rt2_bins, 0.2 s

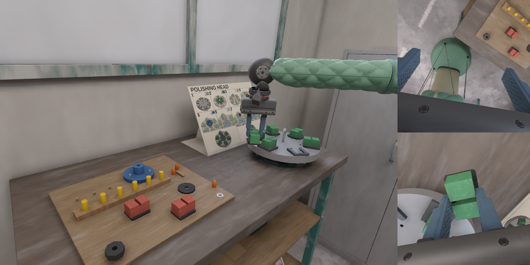R 429 -682 144, 0 0 -100, 93 37 0, 32. L 638 -24 532, 0 0 -100, 0 -100 0, 110. Camera 272 71 401, 42 -84 -33, -89 -46 4

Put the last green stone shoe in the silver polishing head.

0 101 92 132 129 128 149 209 128 128 128 128 128 128 0
